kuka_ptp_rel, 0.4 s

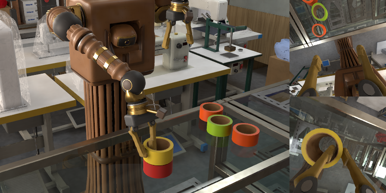R joints 104 20 41 59 -62 -43 24, 678 -240 81, 34 3 -94, 9 -100 0, 17. L joints 158 -5 28 97 -8 -61 32, 427 58 309, 0 1 -100, 0 -100 -1, 100. Torso joints 546. Camera 1454 -764 674, -76 50 -41, 55 84 1

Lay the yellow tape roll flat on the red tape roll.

R: PTP_REL {A1 -0.47, A2 -0.23, A3 0.08, A4 -0.64, A5 0.19, A6 0.03, A7 -0.32}
R: GRIP(0.0)
L: PTP_REL {A1 -0.09, A2 -0.02, A3 -0.02, A4 -0.11, A5 -0.01, A6 -0.04, A7 -0.02}
